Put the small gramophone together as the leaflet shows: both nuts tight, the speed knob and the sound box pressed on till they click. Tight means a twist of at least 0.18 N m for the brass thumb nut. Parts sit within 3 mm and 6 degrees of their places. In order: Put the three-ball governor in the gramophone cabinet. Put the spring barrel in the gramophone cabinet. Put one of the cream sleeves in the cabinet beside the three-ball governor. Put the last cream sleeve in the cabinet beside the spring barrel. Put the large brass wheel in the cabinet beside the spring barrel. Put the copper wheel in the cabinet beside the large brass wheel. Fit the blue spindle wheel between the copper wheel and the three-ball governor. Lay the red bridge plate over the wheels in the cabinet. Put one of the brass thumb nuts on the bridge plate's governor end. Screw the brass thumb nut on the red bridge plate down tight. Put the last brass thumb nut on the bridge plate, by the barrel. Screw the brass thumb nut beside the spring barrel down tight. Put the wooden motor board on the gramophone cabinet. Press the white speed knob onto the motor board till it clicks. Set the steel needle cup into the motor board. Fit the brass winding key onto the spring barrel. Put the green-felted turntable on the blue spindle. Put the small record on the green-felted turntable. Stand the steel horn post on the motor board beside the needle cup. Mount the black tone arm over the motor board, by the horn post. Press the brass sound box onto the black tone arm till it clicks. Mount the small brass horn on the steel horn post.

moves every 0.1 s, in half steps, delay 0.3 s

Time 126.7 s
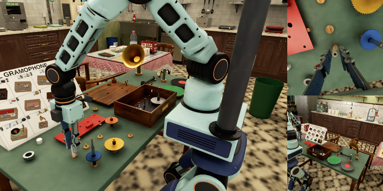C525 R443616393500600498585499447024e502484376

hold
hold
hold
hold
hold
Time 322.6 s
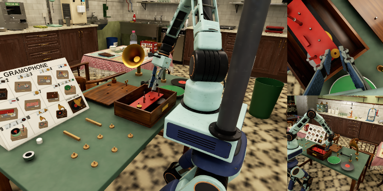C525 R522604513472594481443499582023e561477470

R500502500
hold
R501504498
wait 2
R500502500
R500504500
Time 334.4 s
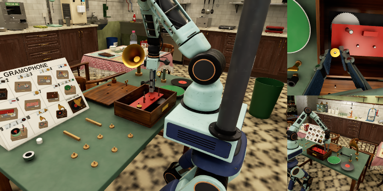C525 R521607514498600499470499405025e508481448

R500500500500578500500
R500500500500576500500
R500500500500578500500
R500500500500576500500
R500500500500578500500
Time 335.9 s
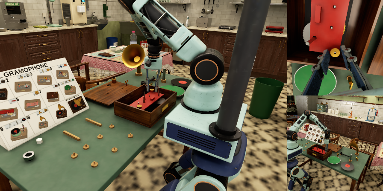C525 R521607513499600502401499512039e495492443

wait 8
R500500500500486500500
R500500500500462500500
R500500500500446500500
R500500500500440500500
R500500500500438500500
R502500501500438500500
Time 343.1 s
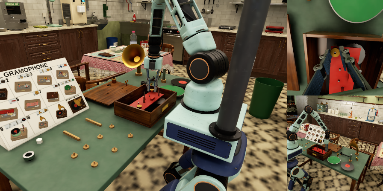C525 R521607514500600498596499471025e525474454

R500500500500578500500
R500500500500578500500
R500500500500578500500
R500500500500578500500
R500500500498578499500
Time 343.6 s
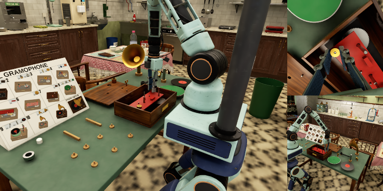C525 R521607514499600498550499413025e518476451

R500500500498578499500
R500500500500576500500
R500500500500576500500
R500500500500578500500
R500500500498578499500
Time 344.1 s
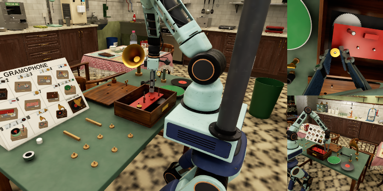C525 R521607514498600499478499403025e511480449

R500500500498578499500
R500500500500578500500
R500500500500578500500
R500500500500578500500
R500500500500576500500
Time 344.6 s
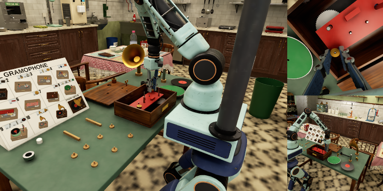C525 R521607513498600501418499443025e503484446

R500500500500560500500
R500500500500528500500
hold
hold
R500500500500500500514
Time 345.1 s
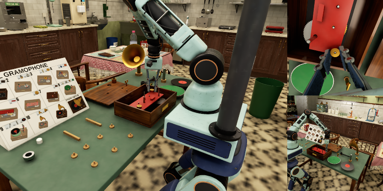C525 R521607513499600502400499509025e497490444

hold
hold
hold
hold
hold
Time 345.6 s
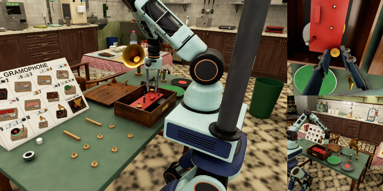C525 R521607513499600502401499513036e497490444

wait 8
R500500500500486500500
R500500500500462500500
R500500500500446500500
R500500500500440500500
R500500500500438500500
R500500500500438500500
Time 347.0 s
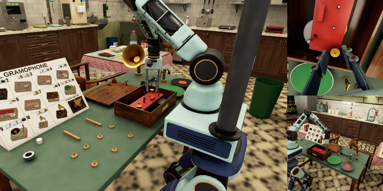C525 R521607513499600502400499499039e498489444

R500500500500440500500
R502500501500440500500
R500500500500440500500
R500498500500442500500
R501500498500440500500
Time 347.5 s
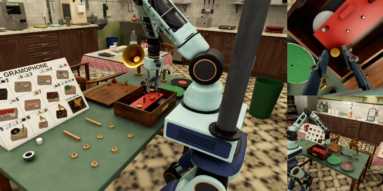C525 R522607513498600501417499444039e504484447

R500500500500440500500
R500500500500442500500
R500500500500442500500
R500500500500440500500
R500500500500440500500
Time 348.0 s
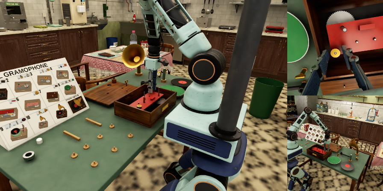C525 R522607514498600500462499408039e510480449

R500498500500440500500
R501500498500440500500
R498500499500440500500
R500500500500440500500
R500500500500440500500
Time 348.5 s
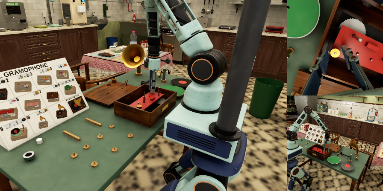C525 R521607514499600499519499402039e516477451

R500500500500442500500
R499500502500440500500
R501500503498440499500
R500500500498440499500
R498500499500440500500
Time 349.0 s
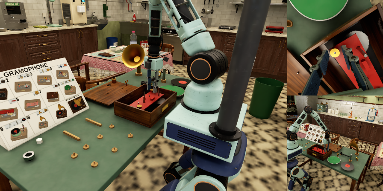C525 R521607514500600498569499428039e521475452

R500500500500442500500
R501500498500454500500
R500500500499478502500
hold
R500500500
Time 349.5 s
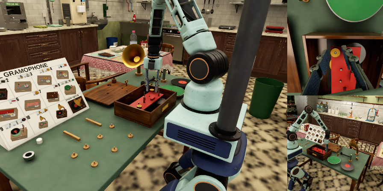C525 R521607514501600498598498478039e526473455

hold
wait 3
R500500500500500500461
hold
hold
hold
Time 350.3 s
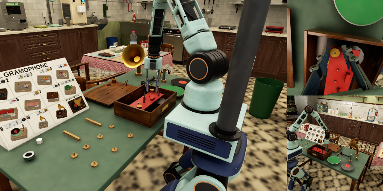C525 R521607514501600498599499488039e528473455

hold
hold
hold
hold
hold
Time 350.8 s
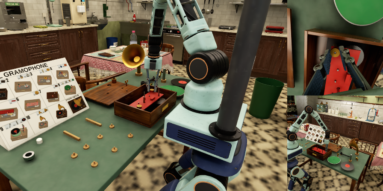C525 R521607514501600498599499488025e528473455

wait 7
R500500500
hold
hold
hold
hold
hold
hold
R500500500501518498500
R500500500501550498500
R500500500500570500500
R500500500500578500500
R500500500500578500500
R500500500500578500500
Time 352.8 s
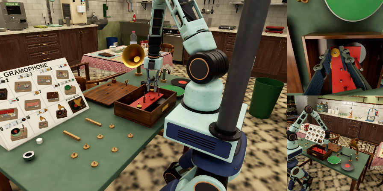C525 R521607514500600498593499463025e526473454

R500500500500578500500
R500500500500578500500
R500500500500576500500
R500500500500578500500
R500500500500578500500
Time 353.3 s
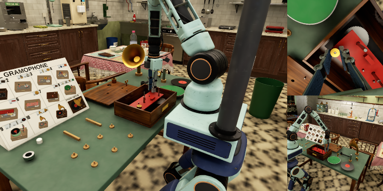C525 R521607514499600498543499410025e519475452

R500500500500578500500
R500500500498576499500
R500500500498578499500
R500500500500578500500
R500500500500578500500
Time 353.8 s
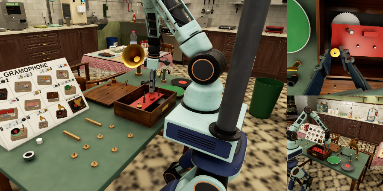C525 R521607514498600500470499405025e512479449

R500500500500578500500
R500500500500576500500
R500500500500578500500
R500500500500578500500
R500500500500578500500
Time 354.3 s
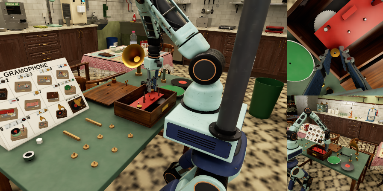C525 R522607513498600501413499450025e505483447

R500500500500560500500
R500500500500528500500
hold
hold
R500500500500500500515
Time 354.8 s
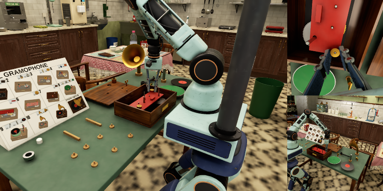C525 R521607513499600502401499512025e498488444

R500500500500500500514
hold
hold
hold
hold
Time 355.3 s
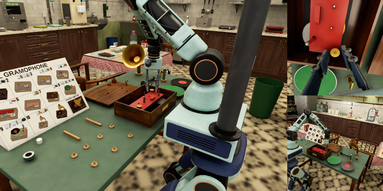C525 R521607513499600502401499513039e498488444

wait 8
R500500500500486500500
R500500500500462500500
R500500500500444500500
R500500500500440500500
R500500500500440500500
R499498502500440500500
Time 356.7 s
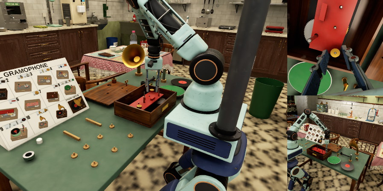C525 R521607513499600502400499494039e499487445

R500500500500440500500
R500500500500440500500
R500500500500440500500
R500500500500440500500
R502500501500440500500
